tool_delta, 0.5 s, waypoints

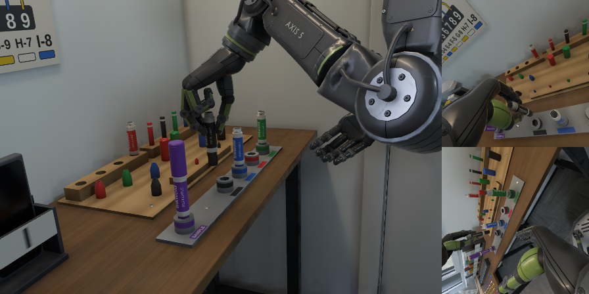R 200 212 743, -67 -8 -74, -49 79 37, 96, tips 15 -12 123, 21 106 124, 4 106 125, -13 107 122, -28 104 102. L -30 182 688, 0 100 0, 99 1 -12, 10, tips 15 -34 124, 24 -59 126, 7 -58 125, -10 -43 56, -22 -42 51. Camera 1045, -2 30 95, 100 6 0

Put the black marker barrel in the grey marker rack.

R500500500t500500500 L493519521500499501490t503480493i498512496m499508496r500500500l500500500
